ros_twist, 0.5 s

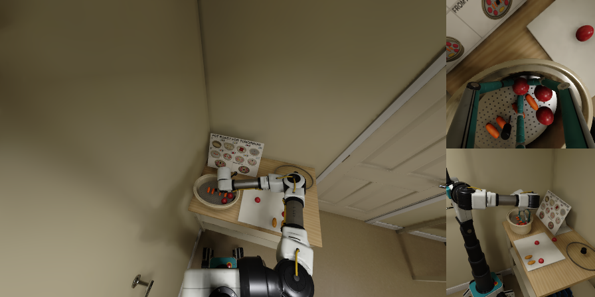R 534 -33 90, 14 -9 -99, -99 -11 -13, 36, tips 0 -24 199, 21 11 199, -22 12 199. Base. Camera 51 -6 1195, 61 0 -79, 0 -100 0

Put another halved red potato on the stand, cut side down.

twist: {linear: {x: 0.005, y: -0.017, z: 0.111}, angular: {x: 0.00, y: 0.02, z: -0.02}}
gripper: {position: 0.047}
thumb: {thumb_x: 0.000, thumb_y: -0.009, thumb_z: 0.000}
index: {index_x: 0.009, index_y: 0.006, index_z: 0.000}
middle: {middle_x: -0.007, middle_y: 0.004, middle_z: 0.001}
cmd_vel: {linear: {x: 0.000, y: 0.000}, angular: {z: 0.000}}
